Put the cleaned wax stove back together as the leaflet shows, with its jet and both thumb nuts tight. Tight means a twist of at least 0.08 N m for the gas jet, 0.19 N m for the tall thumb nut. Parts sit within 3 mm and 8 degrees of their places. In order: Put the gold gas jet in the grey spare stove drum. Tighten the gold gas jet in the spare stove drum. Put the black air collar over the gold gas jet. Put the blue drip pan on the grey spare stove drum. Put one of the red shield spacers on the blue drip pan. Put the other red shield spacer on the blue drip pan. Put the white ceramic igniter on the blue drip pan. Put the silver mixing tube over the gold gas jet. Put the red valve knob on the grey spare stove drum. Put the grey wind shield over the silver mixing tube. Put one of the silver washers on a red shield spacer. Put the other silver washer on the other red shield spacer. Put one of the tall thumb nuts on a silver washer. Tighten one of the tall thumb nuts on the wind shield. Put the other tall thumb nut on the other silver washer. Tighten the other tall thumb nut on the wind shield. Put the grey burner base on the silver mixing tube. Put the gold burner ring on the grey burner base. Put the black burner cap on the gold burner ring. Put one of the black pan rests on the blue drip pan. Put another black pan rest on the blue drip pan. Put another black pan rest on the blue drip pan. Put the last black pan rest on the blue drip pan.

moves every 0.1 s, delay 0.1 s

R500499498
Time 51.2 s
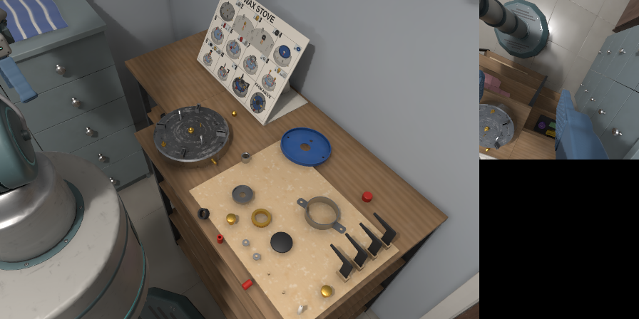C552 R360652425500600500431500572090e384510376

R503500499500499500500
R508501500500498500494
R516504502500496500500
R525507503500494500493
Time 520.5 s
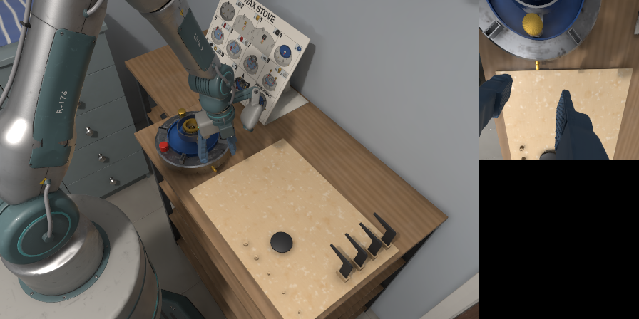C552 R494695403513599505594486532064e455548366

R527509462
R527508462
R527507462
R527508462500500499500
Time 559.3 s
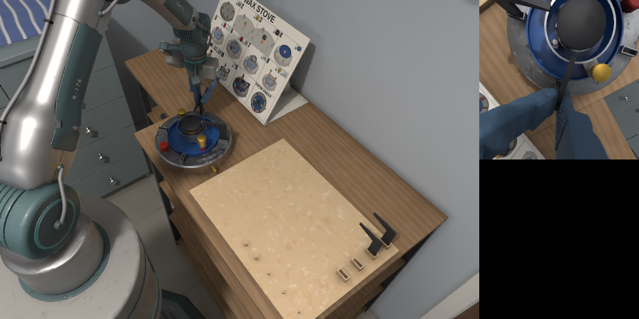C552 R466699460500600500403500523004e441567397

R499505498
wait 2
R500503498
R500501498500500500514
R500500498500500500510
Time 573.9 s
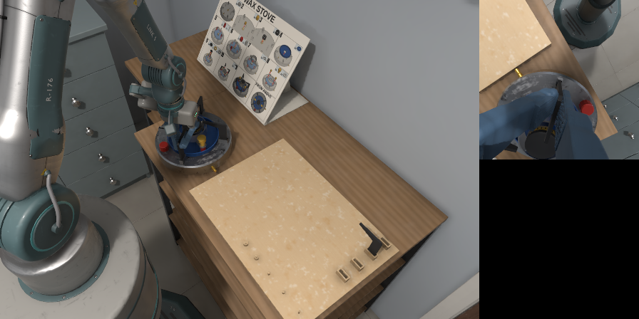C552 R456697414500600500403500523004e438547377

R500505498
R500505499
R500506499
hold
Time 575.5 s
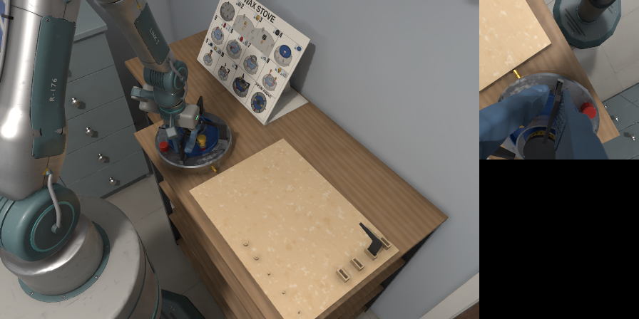C552 R455699414500600500403500523016e438548378

R499490498
R500484499
R500480499
R500485499
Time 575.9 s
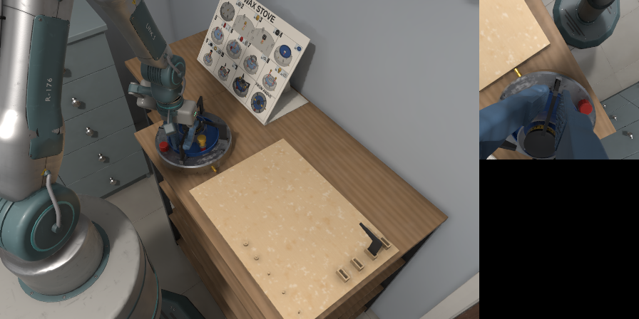C552 R455694415500600500403500523016e435544373

hold
hold
hold
R504491496500499500500
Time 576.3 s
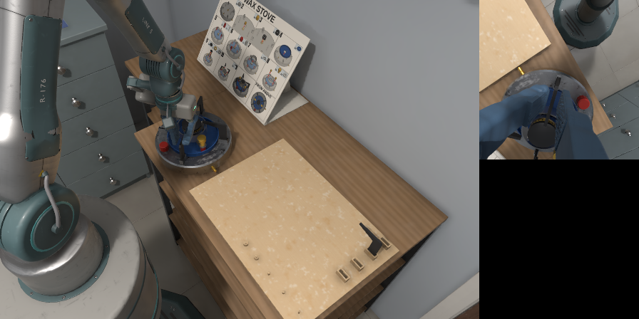C552 R455692415500600500403500523016e435544373

R510483492500498500500
R521484485501497500500
R531491479500495500500
R539494475500494500500
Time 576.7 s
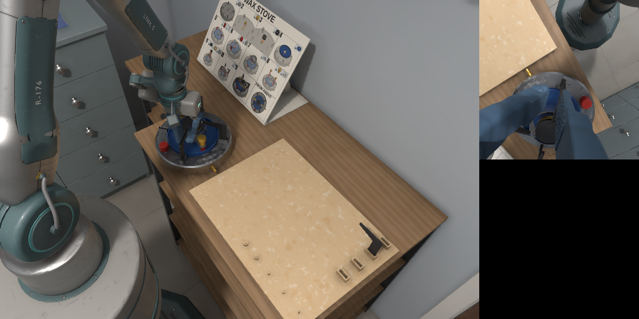C552 R462686410500600501402500520016e438541366

R542495474500493499500
R543497474499493499500
R543499475499492499500
R544502476499491499500
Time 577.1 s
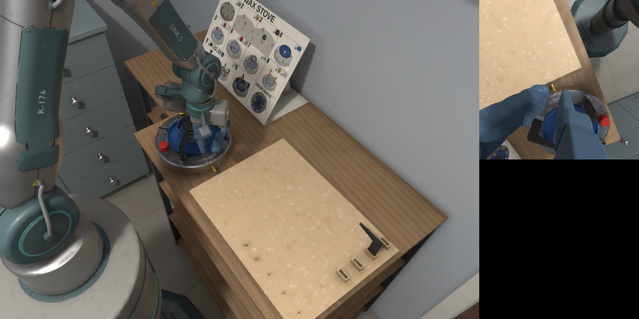C552 R480685400500600500400500510016e446541360

R543504475500490499500
R544505476500489499500
R544506476499489499500
R544505476499490499500
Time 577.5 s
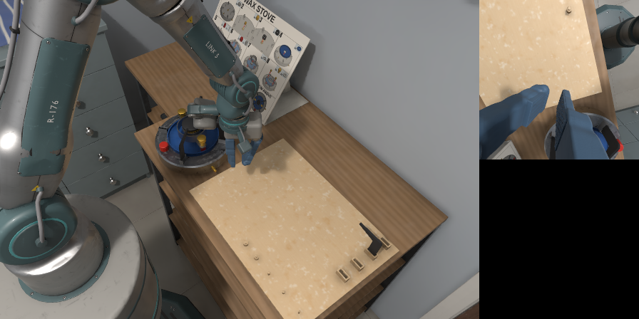C552 R499687390499600501400499494016e457545356

R543503476499490499500
R543502476500490499500
R543502476500490499500
R544503475499490499500
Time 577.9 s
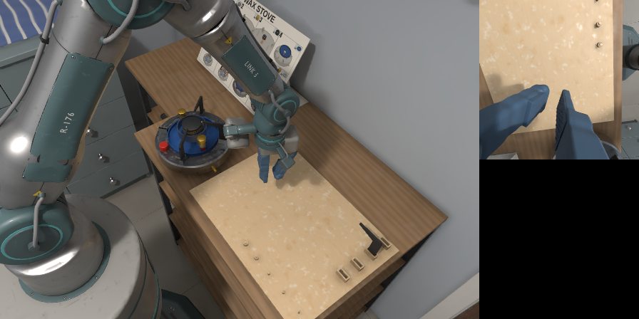C552 R518689380499600501402499479016e468550351

R544503475499489499500
R543503477500489499500
R542504478500490499500
R543504478499490499500
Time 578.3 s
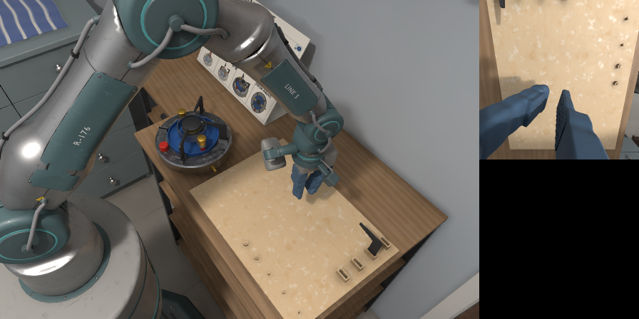C552 R537691369499600501407499464016e479557346

R543503478499490499500
R544503478500490499500
R544504478500490498500
R542504476500491498500
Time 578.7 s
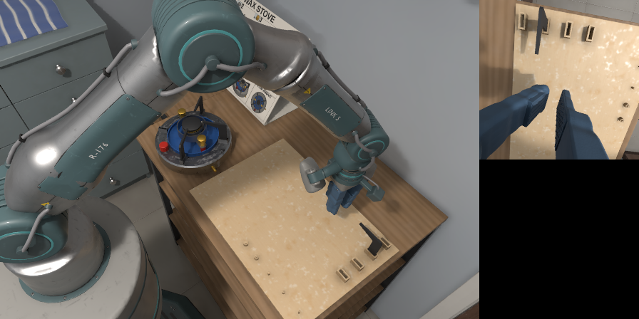C552 R557693360499600501413499450016e489566341

R538504475499493499500
R531507475499496499500
R524510478500498499500
R515514484
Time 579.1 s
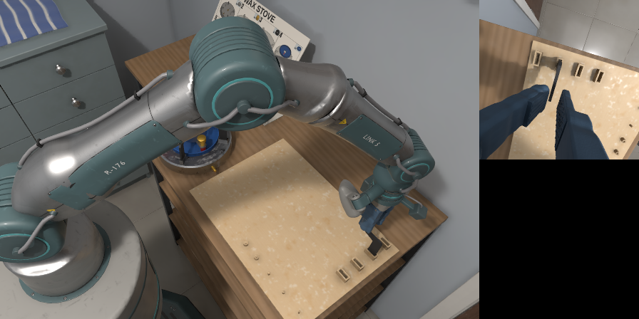C552 R573696349499600500418499442016e497576336

R507517492
R501518497
R499517500
R499514500
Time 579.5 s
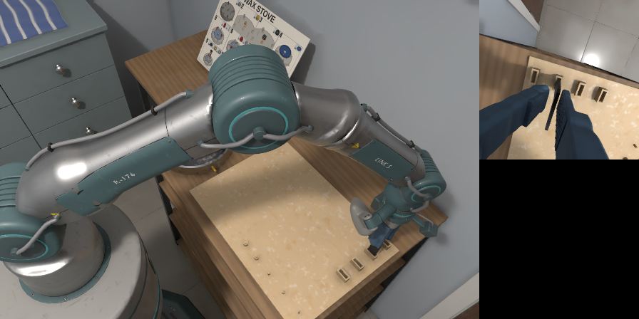C552 R576704346500600500418500442016e501582335

R499509500
R499503500
hold
hold
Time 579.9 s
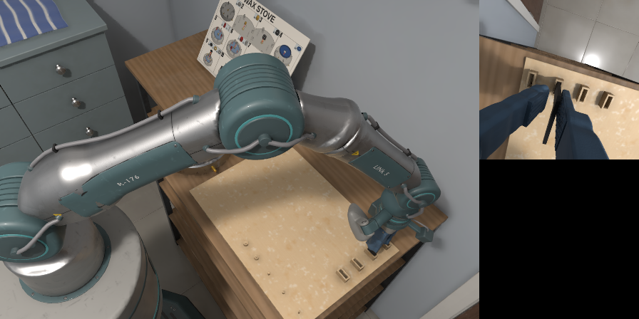C552 R576708346500600500418500442016e502584335

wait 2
R498498501
hold
R498498501
hold
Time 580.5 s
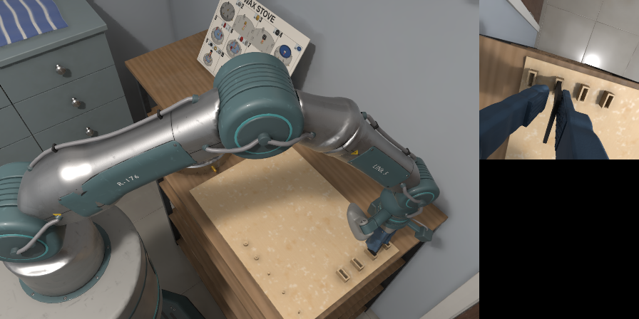C552 R576708346500600500418500442016e501584335

hold
hold
hold
R499498500500500500493
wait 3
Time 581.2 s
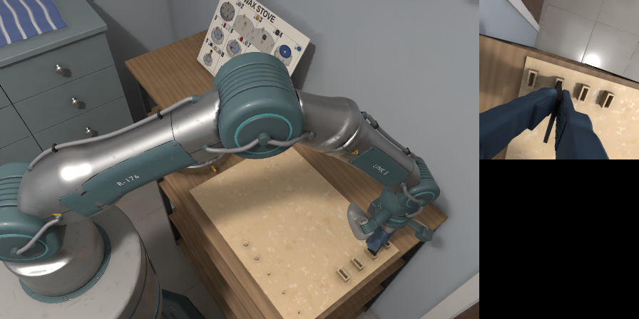C552 R576708346500600500418500442008e501584335

R499499500500500500492
hold
hold
hold
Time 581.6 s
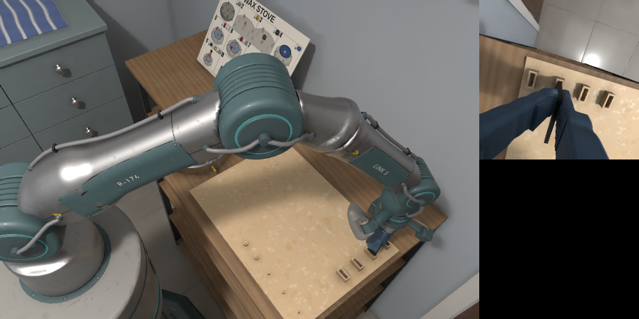C552 R576708346500600500418500442004e502584335

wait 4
R498496500
R498492500
R499487500
R499484500
R497482500
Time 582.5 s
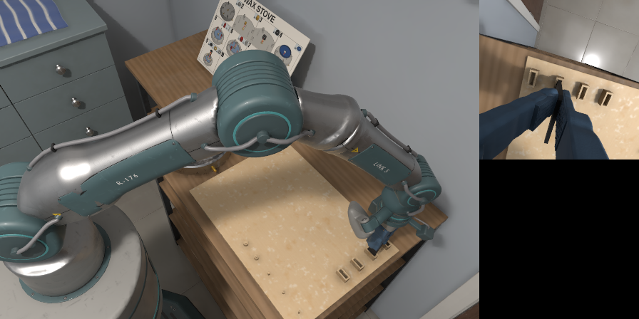C552 R576704346500600500418500442004e500581335

R494483502500502500500
R485485510500507500500
R474488518500512500500
R467488524500515500500
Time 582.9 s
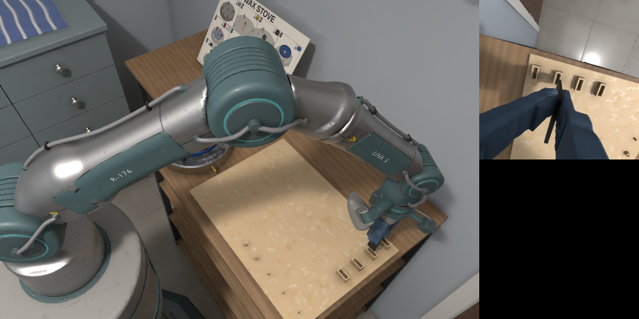C552 R572699349500600500414500448004e496574337

R462488526500517500500
R461488527500518500500
R462488527500518501500
R462488526500518501500
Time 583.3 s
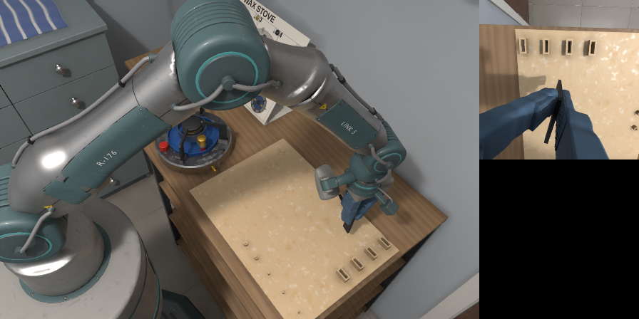C552 R556694360501600500404501472004e486564343

R462489525500518501500
R461489525501518501500
R461489525501518501500
R461490525500518500500
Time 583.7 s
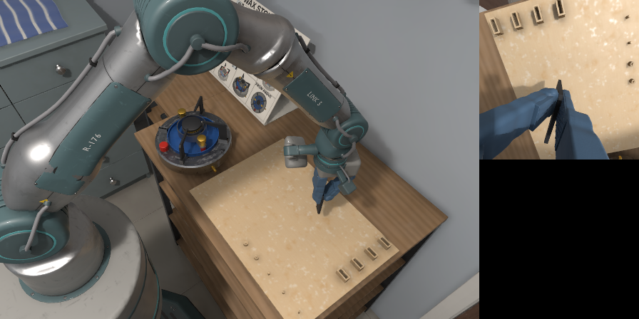C552 R540690371500600500400500499004e477555348

R461490525500518500500
R461489526500518500500
R461489526501518501500
R461489526501518501500
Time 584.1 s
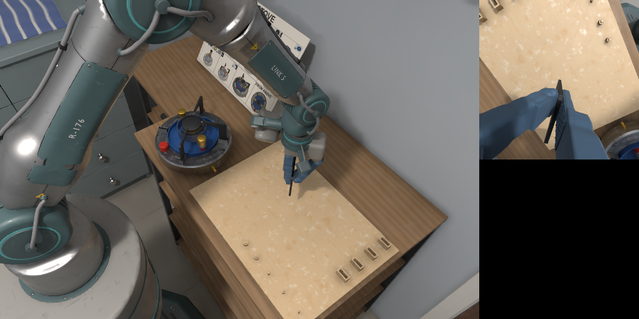C552 R524686382501600499404501526004e466549353

R461489526501518501500
R461489526500517501500
R461488526500517500500
R462488525500518500500
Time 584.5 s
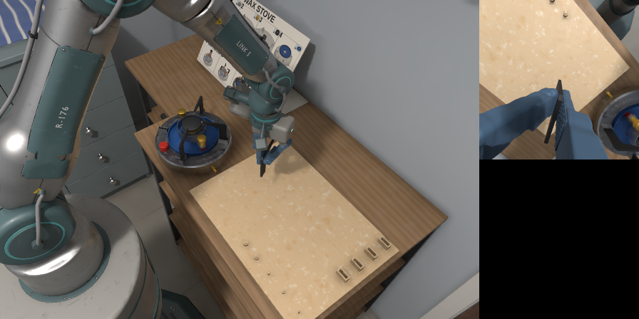C552 R507682393500600499414501551004e455544357

R463489525501518501500
R463489526501518501500
R463489525501518501500
R465491525501518500500
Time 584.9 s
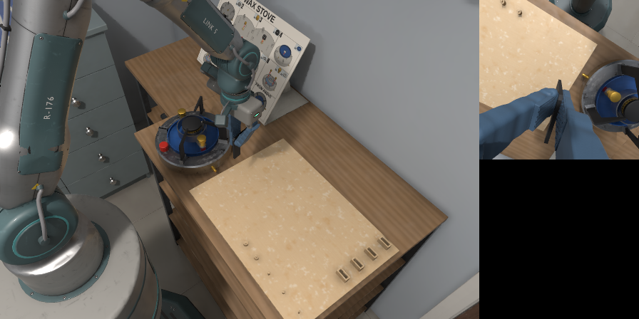C552 R491677405500600499431501572004e446541360

R467494524500518500500
R469496523500518501500
R470497521501518501500
R470498520501518501500
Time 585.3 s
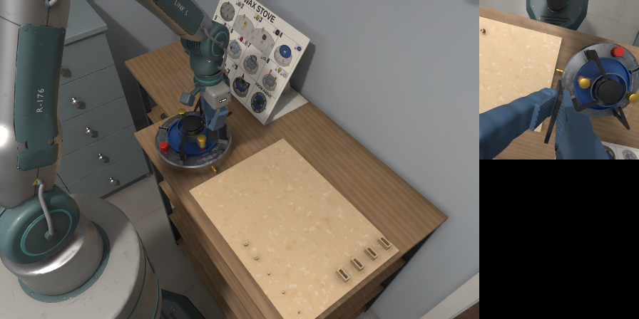C552 R477675415500600499453501588004e439540363

R469498519501518500500
R470498520500518500500
R470498519500518501500
R471498520501518501500
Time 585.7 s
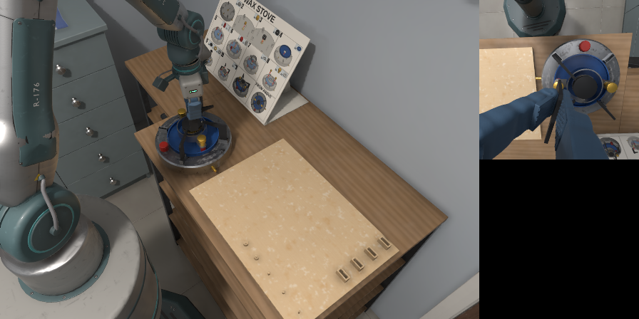C552 R464675424501600499478501598004e433541367

R471499520501518500500
R470502521501517500500
R469507522501517501500
R469512522501516501500
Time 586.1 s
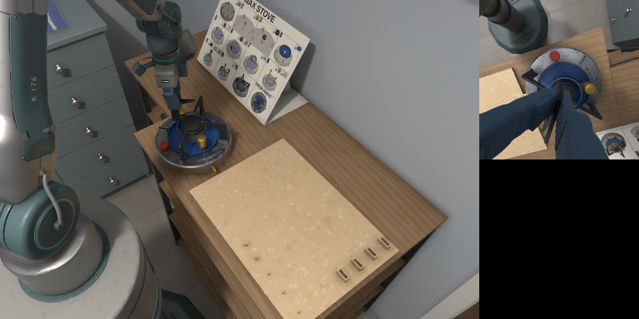C552 R451676433501600500505500600004e428542373

R472516520501513501500
R480517514501509501500
R488517507501505501500
R494517503501502500500
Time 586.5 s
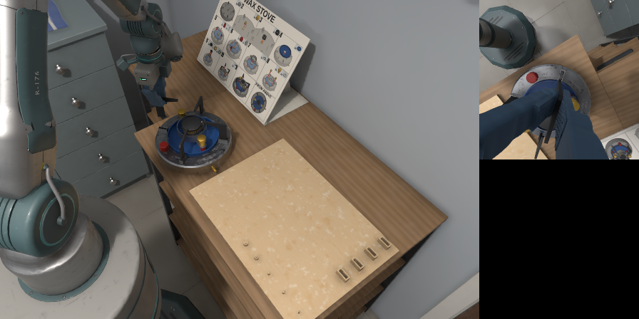C552 R440684441500600500522500597004e426547381

R498516500
R500516499
R501514498
R501511499
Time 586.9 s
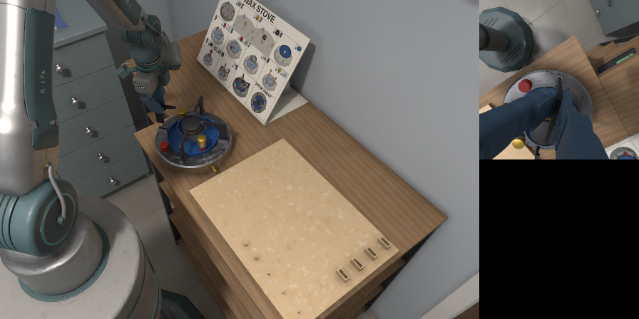C552 R439691442500600500523500597004e426551386

R500506499
R500502499
hold
hold
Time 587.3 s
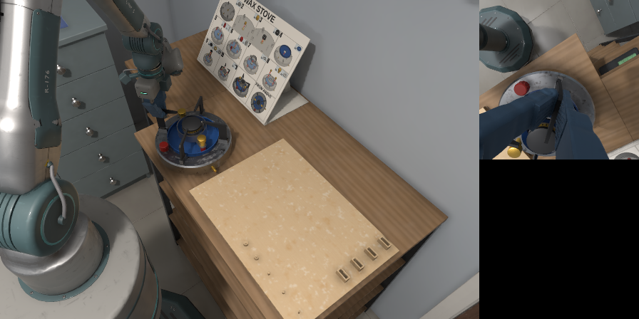C552 R440694442500600501523499597004e427552387

hold
hold
R501499498
R501499497
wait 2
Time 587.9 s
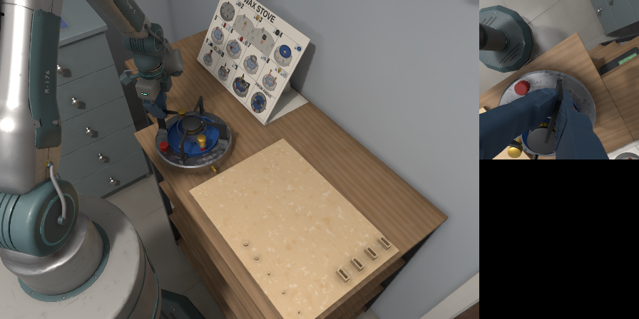C552 R440694442500600501523499597004e427552387

hold
R500499499
R500500500
R500502500
R500503499
R500503499
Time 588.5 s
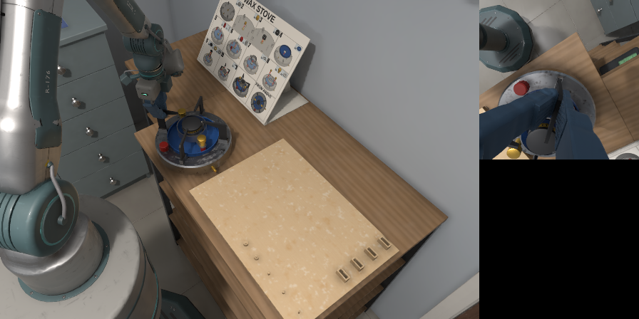C552 R440696442500600501523500597004e427553388

R500503499
hold
hold
hold
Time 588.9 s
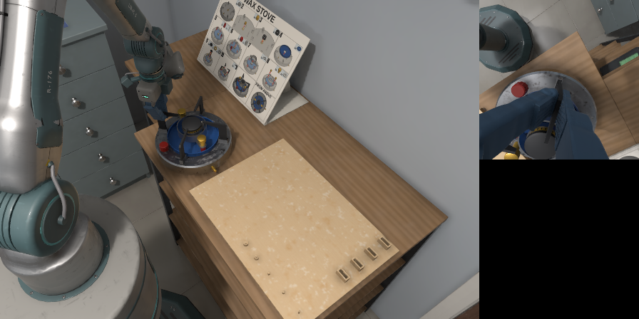C552 R440697442500600500523500597004e427554389

R500501499
R500503498
R500504498
R501504498
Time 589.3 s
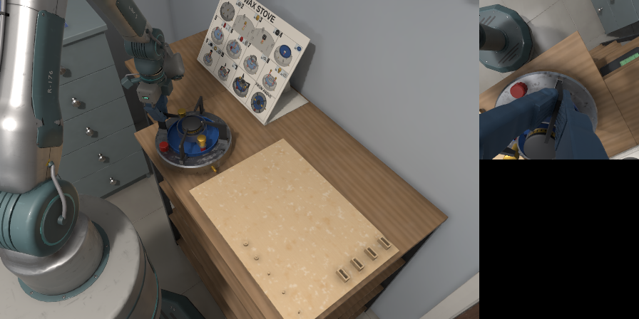C552 R440699442500600501523499597004e428555390

R501504499
R500503499
hold
hold
